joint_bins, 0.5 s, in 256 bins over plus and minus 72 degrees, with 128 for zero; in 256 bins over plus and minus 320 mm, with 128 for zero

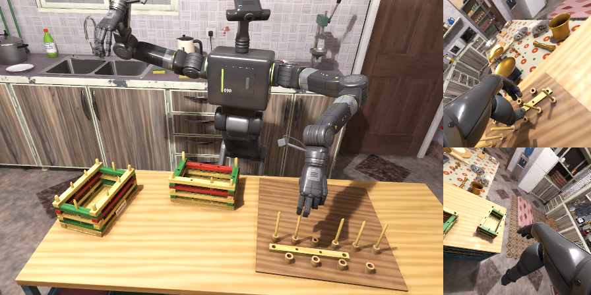R joints 144 76 -83 101 -86 114 -148, 310 -427 503, 0 0 -100, 99 -14 0, 96, tips 15 -12 123, 21 106 124, 4 106 125, -13 107 122, -28 104 102. L joints 103 49 -112 77 79 -48 38, 621 334 168, 0 0 -100, -100 -3 0, 25, tips 15 -27 124, 24 -67 125, 6 -67 125, -10 -40 66, -21 -39 60. Torso joints 351. Base. Camera 1331 257 806, -82 -21 -54, -26 97 2

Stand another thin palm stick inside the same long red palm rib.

128 128 128 128 128 128 128 255 128 128 128 128 128 128 128 128 128 128 128 128 128 128 128 123 127 128 127 124 133 131 66 128 128 128 128 128 128 128 128 128 128 128 128 128 128 128 128 128 128 128
